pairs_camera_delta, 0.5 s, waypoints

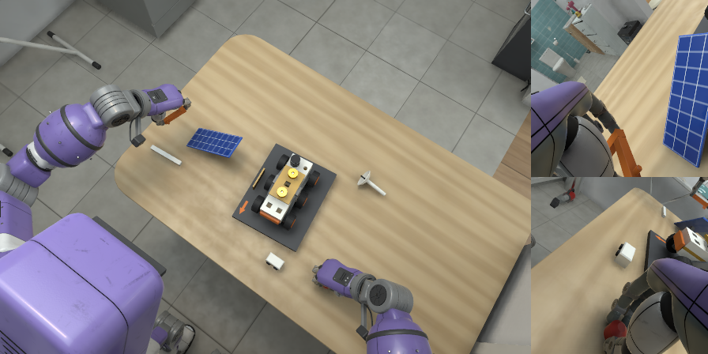R 152 264 1014, 0 35 94, -82 -54 20, 14, tips 15 31 124, 24 59 125, 6 60 125, -10 43 56. L -236 -163 1060, -5 16 99, -82 56 -13, 39, tips 15 -9 124, 15 -82 125, 6 -45 63, -10 -43 56. Base. Camera 1058, 0 -34 -94

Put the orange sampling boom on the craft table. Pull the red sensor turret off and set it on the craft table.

R: position x=+0 y=+0 z=+0 rotation rx=+0.0 ry=+0.1 rz=+0.0 grip=+16 thumb thumb_x=+0 thumb_y=-9 thumb_z=+0 index index_x=+0 index_y=+11 index_z=+0 middle middle_x=+0 middle_y=+11 middle_z=+0 ring ring_x=+0 ring_y=-2 ring_z=+4 | L: position x=-15 y=+16 z=+87 rotation rx=+12.3 ry=-10.0 rz=+8.4 grip=-16 thumb thumb_x=+2 thumb_y=-30 thumb_z=-5 index index_x=+3 index_y=+31 index_z=-7 middle middle_x=+0 middle_y=+0 middle_z=+0 ring ring_x=+0 ring_y=+0 ring_z=+0 | base forward=+0 left=+0 turn_left=+0.1
